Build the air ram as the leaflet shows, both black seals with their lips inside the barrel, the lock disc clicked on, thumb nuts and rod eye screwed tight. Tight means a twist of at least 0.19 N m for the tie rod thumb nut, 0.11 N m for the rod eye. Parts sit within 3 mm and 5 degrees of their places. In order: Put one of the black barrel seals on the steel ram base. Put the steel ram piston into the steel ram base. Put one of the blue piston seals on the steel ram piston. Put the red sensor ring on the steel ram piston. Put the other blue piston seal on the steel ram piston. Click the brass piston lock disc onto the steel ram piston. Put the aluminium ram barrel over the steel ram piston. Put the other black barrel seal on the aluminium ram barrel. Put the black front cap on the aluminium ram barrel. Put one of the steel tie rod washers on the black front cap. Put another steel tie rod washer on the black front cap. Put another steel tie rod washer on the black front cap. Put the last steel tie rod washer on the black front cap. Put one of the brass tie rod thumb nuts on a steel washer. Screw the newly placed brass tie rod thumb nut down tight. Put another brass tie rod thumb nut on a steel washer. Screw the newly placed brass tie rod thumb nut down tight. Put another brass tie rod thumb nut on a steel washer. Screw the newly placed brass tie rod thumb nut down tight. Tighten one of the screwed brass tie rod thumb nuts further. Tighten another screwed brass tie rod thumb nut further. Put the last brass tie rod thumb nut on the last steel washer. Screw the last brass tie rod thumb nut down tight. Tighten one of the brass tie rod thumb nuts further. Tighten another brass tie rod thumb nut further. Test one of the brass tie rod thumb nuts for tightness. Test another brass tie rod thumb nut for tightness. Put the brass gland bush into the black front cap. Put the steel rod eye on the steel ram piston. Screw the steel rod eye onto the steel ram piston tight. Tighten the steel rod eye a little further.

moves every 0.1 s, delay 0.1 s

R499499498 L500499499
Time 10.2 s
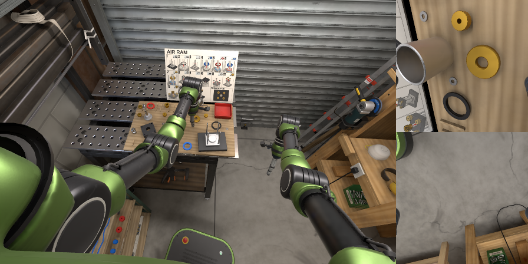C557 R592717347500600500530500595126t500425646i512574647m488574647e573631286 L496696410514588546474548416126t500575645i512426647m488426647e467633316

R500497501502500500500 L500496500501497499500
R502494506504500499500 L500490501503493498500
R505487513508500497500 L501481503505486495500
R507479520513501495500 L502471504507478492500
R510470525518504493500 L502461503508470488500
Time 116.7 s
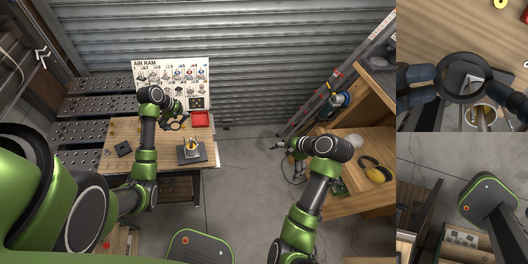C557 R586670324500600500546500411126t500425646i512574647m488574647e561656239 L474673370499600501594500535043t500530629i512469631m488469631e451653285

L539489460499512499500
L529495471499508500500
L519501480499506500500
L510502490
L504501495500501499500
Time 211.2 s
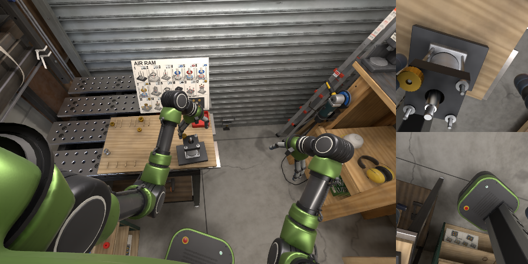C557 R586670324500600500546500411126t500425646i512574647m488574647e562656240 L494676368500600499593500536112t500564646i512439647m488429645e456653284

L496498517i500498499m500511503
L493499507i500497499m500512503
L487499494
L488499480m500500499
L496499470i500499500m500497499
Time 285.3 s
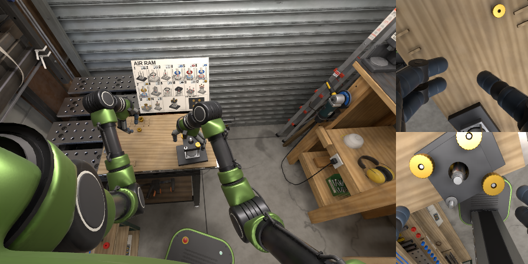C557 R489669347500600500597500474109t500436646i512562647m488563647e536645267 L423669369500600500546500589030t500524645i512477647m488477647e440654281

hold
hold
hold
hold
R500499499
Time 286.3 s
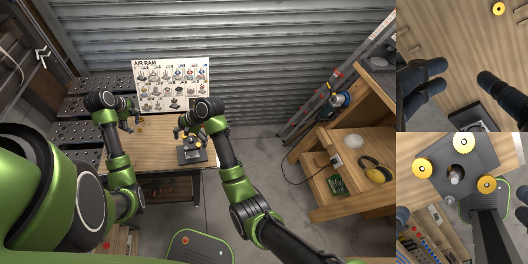C557 R493665346500600500596500472109t500436646i512562647m488563647e538645267 L427668368500600500546500589030t500524645i512477647m488477647e442654280

R555491464500514500500 L554491490500503500500
R565494457500517500500 L566494489500503500500
R571497453500520500500 L573497488500504500500
R573499452500521500500 L575499488500504500500
R572502453499522499500 L574502488500504500500
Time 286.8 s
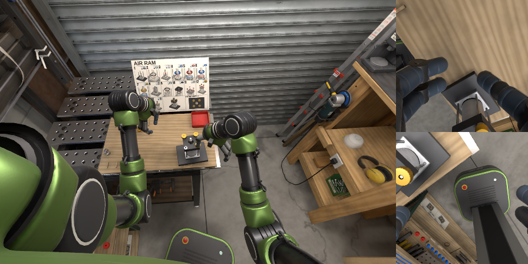C557 R519663329499600501586501449109t500436646i512562647m488563647e549654248 L453665364499600500550500586030t500524645i512477647m488477647e448656276

R570504454499521499500 L570504489500504500500
R564507457499518499500 L563507489500504499500
R556508462499514499500 L553509491
R543510471499510499500 L540510493500502499500
R529511480500507499500 L526510495
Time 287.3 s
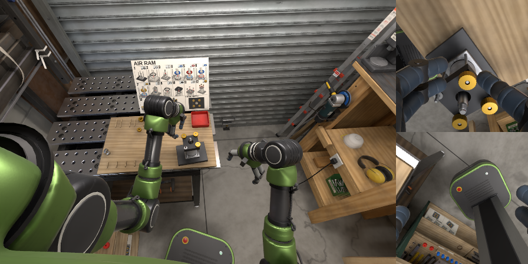C557 R543665313499600500572501430109t500436646i512562647m488563647e554657230 L477668361499600500554501584030t500524645i512477647m488477647e452656274

R516510489 L514509497
R507506494
hold
R501500499
hold
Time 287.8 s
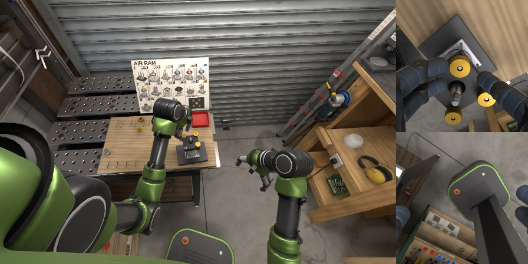C557 R549669309500600500568500427109t500436646i512562647m488563647e554658223 L483671360500600500555500584030t500524645i512477647m488477647e453656272

hold
hold
hold
R499500499 L499499499
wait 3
L500506499
L499511499
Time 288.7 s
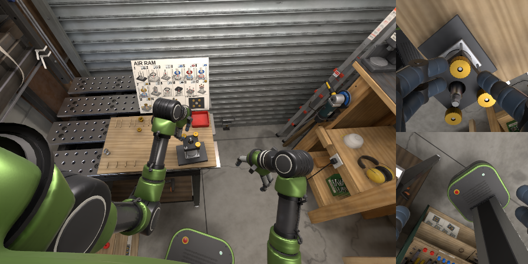C557 R549669309500600500568500427109t500436646i512562647m488563647e554658223 L482671360500600500555500584030t500524645i512477647m488477647e453656272

L499515498
L499513498
L500509499
hold
hold
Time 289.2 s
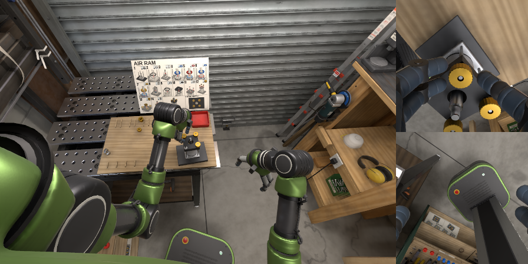C557 R549669309500600500568500427109t500436646i512562647m488563647e554658223 L482676360500600500555500584030t500524645i512477647m488477647e452657270

hold
Lt500496500i500505500m500504500
L500499499501501500500t500495500i500506500m500505500
Lt500495500m500505500
L500499499501502499500t500495500i500506500m500505500
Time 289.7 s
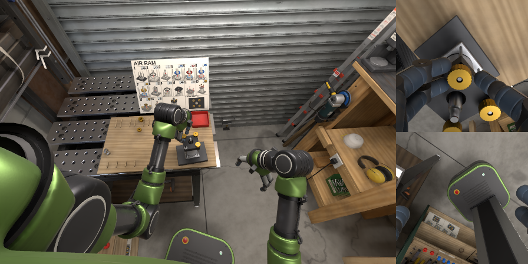C557 R549669309500600500568500427109t500436646i512562647m488563647e554658223 L482676360500600500555500583022t500520645i512481647m488481647e452657270

L500499499500504499500t500495500i500501500m500505500
L500499499500506500500t500499500i500502499m500501500
L501500499500510500500t500491496i500509496m500507497
L500500499500513500500t500483492i500516494m500513494
L500499499500517500500t500483492i500516494m500514494
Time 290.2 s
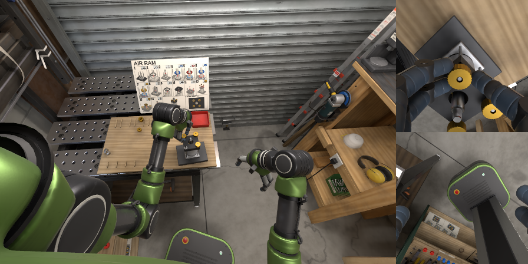C557 R549669310500600500568500427109t500436646i512562647m488563647e554658223 L483676360500600500562500578016t500516645i512483647m488484646e452657270

L500499499500519500500t500484493i500516494
L500498499500521500500m500513495
L500498498500522500500
L500498498500522500500
L500499499500522499500
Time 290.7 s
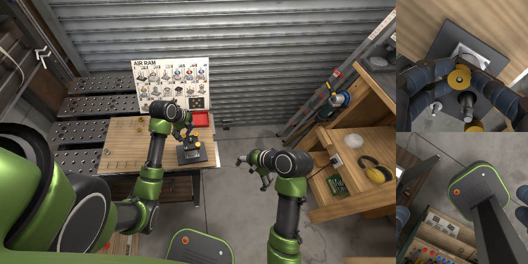C557 R549669309500600500568500427109t500436646i512562647m488563647e554658223 L483676360500600500582500557014t500516644i512484646m488484646e452656272

L500499499500522499500
L500498499500522499500t500482491i500517493m500515494
L500498499500522500500t500479490i500519492m500517493
L500498499500522500500t500477488i500521491m500519492
L500498499500522500500t500478489
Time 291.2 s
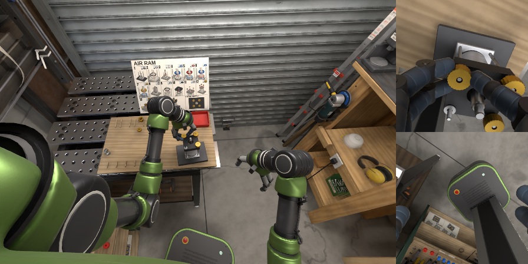C557 R549669309500600500568500427109t500436646i512562647m488563647e554658223 L483676360500600500597500524013t500515644i512485646m488485646e452655277

L500498499500522500500
L500498499500520500500
L500498499500518500500
L500498499500512500500
hold
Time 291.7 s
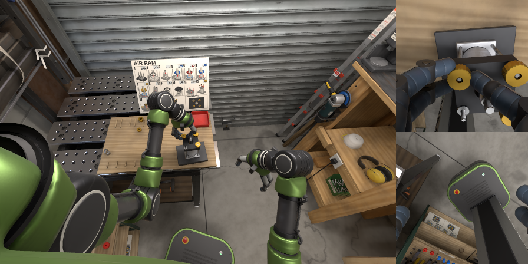C557 R549669309500600500568500427109t500436646i512562647m488563647e554658223 L483676360500600500600500498013t500515644i512485646m488485646e452654281

hold
hold
Lt500483492i500515494m500514494
L500498499500497499500t500494498i500505499m500505499
L500499499500485499500t500501500i500499500m500499500
L500499499500472500500t500502500i500498500m500498500
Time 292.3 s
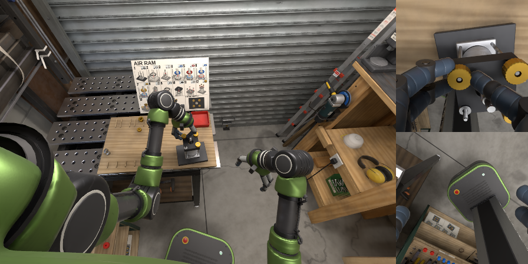C557 R549669309500600500568500427109t500436646i512562647m488563647e554658223 L483676360500600500600500497015t500516644i512484647m488484646e452654282

L500499499500463500500t500503500i500497500m500497500
L500499499501458500500
L500499499501457500500m500499499
L500500499501456500500i500498500
L500500499501457500500t500501500m500499500
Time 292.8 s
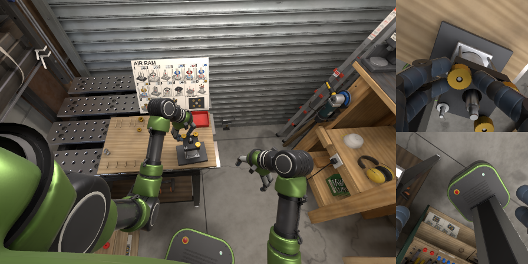C557 R549669309500600500568500427109t500436646i512562647m488563647e554658223 L483676360500600500586500551022t500519644i512481647m488481646e452656275

L500499500501459500500t500502501m500498501
L500499500501471500500t500502501
Lt500502501
hold
Lt500501500
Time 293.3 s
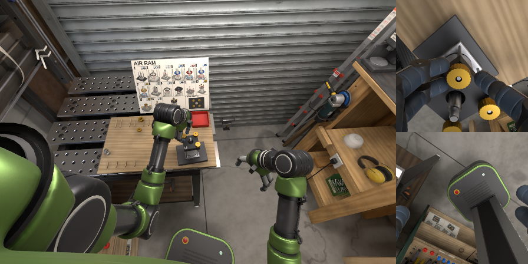C557 R549669310500600500568500427109t500436646i512562647m488563647e554658223 L483676360501600501555499583025t500522645i512479647m488479647e452657270

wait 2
L499499498499500500500t500495500i500506500m500505500
L499499497499500501500
L499499498499501501500t500495500i500506500m500505500
Lt500499500i500501499m500505500
L500500499500504500500m500505500
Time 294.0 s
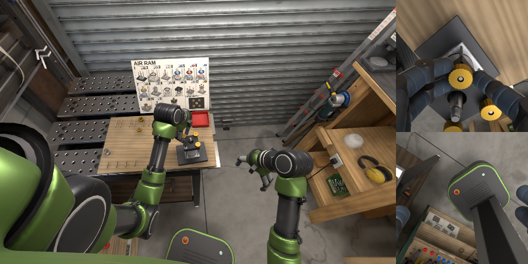C557 R549669310500600500568500427109t500436646i512562647m488563647e554658223 L482676360500600500555500583018t500519646i512483647m488483647e452657270

L500500499500506500500t500494498i500506498m500504499
L500500499500510500500t500485494i500514496m500510496
L500499499500513500500t500480491i500517494m500514494
L500499499500517500500m500513494
L499499499500520500500t500479491i500518493m500514494
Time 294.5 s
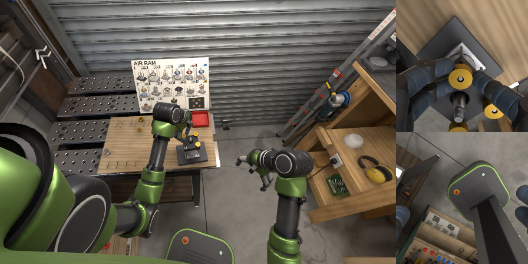C557 R549669310500600500568500427109t500436646i512562647m488563647e554658223 L482676360499600500564501577015t500517645i512484647m488486647e452657271

L499499499500521500500t500477489i500521491m500516492
L499499499500522499500t500475488i500523490m500517492
L499499499500522499500t500476488
L499499499500522499500
L499499500500522500500m500515493
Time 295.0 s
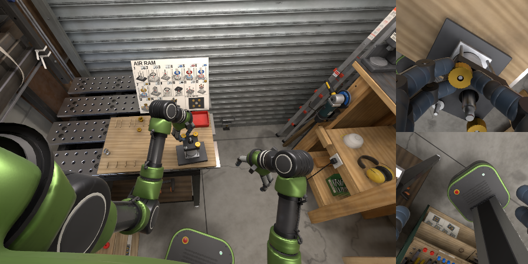C557 R549669310500600500568500427109t500436646i512562647m488563647e554658223 L482676360500600500584501554013t500516644i512484647m488488645e452656273

L499498500500522500500
L499498500500523500500
L499498500500523500500
L499498500500522500500
L499499500500522499500
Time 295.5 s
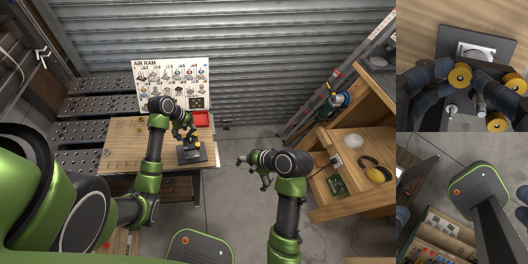C557 R549669310500600500568500427109t500436646i512562647m488563647e554658223 L482676360499600500597501524013t500516644i512484647m488488645e452655278

L499499500500521499500
L500498500500519500500
L500498500500513500500
hold
hold
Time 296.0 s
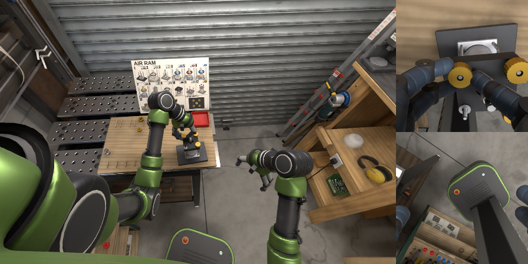C557 R549669310500600500568500427109t500436646i512562647m488563647e554658223 L483676359499600500600501497012t500516644i512484647m488489645e452654282

Li500524489m500514494
hold
hold
L500499499500500500500
hold
hold
hold
L500499499500500500500
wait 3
L500499500t500483493i500518493m500510496
L500499501501497500500t500495498i500506498m500503499
L500498501501486500500t500501500i500499500m500499500
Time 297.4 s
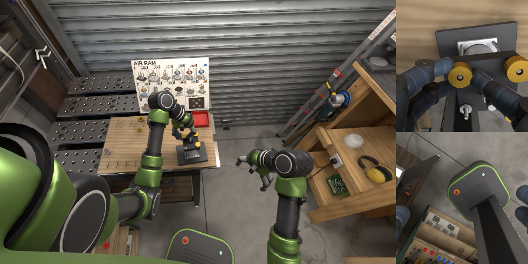C557 R549669309500600500568500427109t500436646i512562647m488563647e554658223 L483676359499600499600501496013t500516644i512483647m488489646e453654282

L500499501501473500500t500502500i500498500m500498500
L500499501500463500500t500503500i500497500m500497500
L500499501500458500500t500503500i500497500m500497500
L499499500501457500500
L499499499501457500500t500501500m500499499
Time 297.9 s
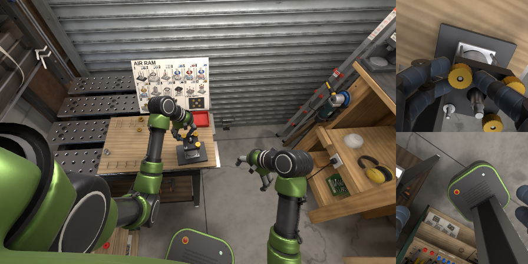C557 R549669310500600500568500427109t500436646i512562647m488563647e554658223 L483676360499600499592501540022t500520645i512479647m488483646e452655277

L499499499501457500500t500499500
L500499499501459500500t500499500m500497500
L500499499501471500500t500501500
L500500499501485500500t500501500
hold
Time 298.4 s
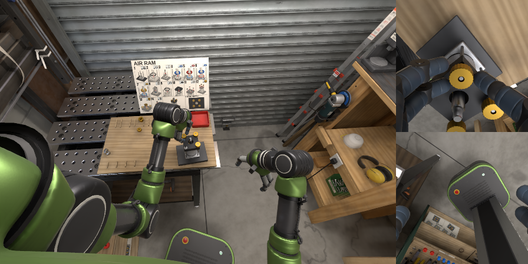C557 R549669310500600500568500427109t500436646i512562647m488563647e554658223 L482676360500600499557501582024t500521645i512478647m488481646e452657270

Li500500499m500499500
L500499499t500501500m500498500
L500499499500500500500t500501501
Lm500499501
Lt500496500i500505500m500504500
L500499499t500495500m500504500
Lt500495500m500505500
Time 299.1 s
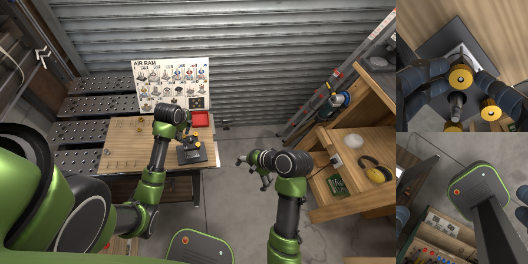C557 R549669310500600500568500427109t500436646i512562647m488563647e554658223 L482676360500600500555501584021t500519645i512482647m488482646e452657270

Lt500501500i500505500m500504500
Lt500501500i500501500m500504500
L500499499t500494498i500503499m500503499
Lt500484494i500511496m500510496
L501499499500501499500t500475489i500518493m500517493
L500499499t500474487i500520491m500519491
Li500521491
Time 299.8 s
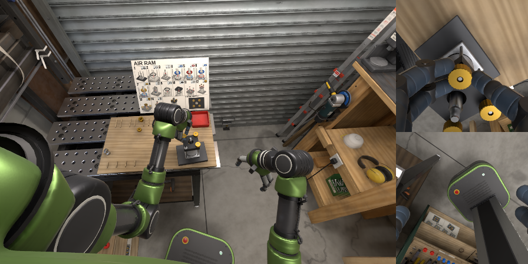C557 R549669309500600500568500427109t500436646i512562647m488563647e554658223 L482676360500600500555501584015t500516645i512484646m488485646e452657270

L500499498501502500500t500476488m500519492
L500499498501504500500
L500499498501508500500
L500499498500512500500
L500499498500516500500
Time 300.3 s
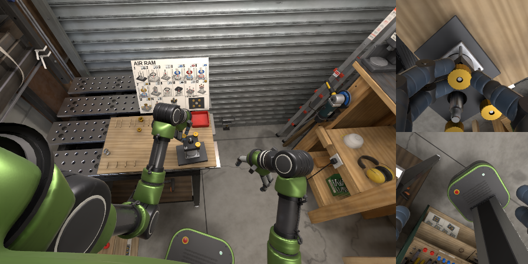C557 R549669309500600500568500427109t500436646i512562647m488563647e554658223 L482676360500600500560500580014t500516645i512484646m488486646e452657270

L500499498500519500500
L500499499500521500500
L500499499500524500500
L499499500500521500500i500522490m500515493
hold
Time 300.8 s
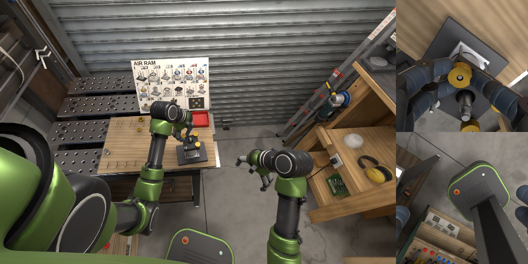C557 R549669310500600500568500427109t500436646i512562647m488563647e554658223 L483676360500600500578500562013t500515644i512483647m488488645e452656272

L499499501500506499500
hold
Lt500477489i500524490
hold
L499498501501501500500
